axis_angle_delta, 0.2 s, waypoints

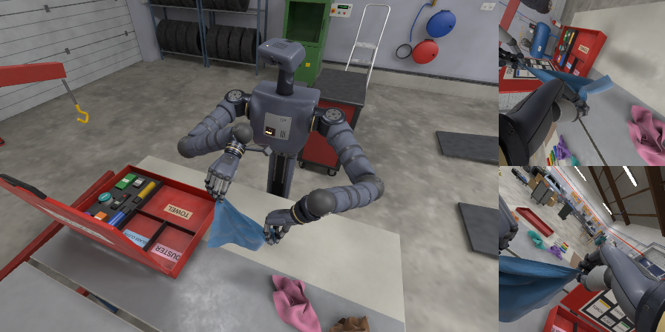R 602 -32 416, 48 -9 -87, 88 9 47, 0, tips 15 44 123, 21 58 126, 4 54 124, -13 50 122, -28 53 109. L 604 160 303, 34 0 -94, 26 96 10, 0, tips 12 -42 125, 21 -47 124, 2 -54 129, -13 -47 122, -27 -49 109. Base. Camera 1011 228 982, -69 -28 -67, -38 92 1

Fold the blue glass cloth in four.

right position: 0.0 -0.1 0.0; rotation: 0.14 -0.80 -0.59 0.1; thumb: 0.2 1.3 -0.6; index: -0.1 -1.1 -0.4; middle: 0.0 -0.2 -0.1; ring: 0.0 0.0 0.0; little: 0.0 0.0 0.0
left position: 0.0 0.1 -0.1; rotation: 0.95 0.25 0.17 0.2; gripper: 0.1; thumb: 0.5 -1.7 -0.6; index: -0.1 0.7 -0.3; middle: 0.2 1.1 -0.5; ring: 0.0 0.0 0.0; little: 0.0 0.0 0.0
base: 0.0 0.0 0.0
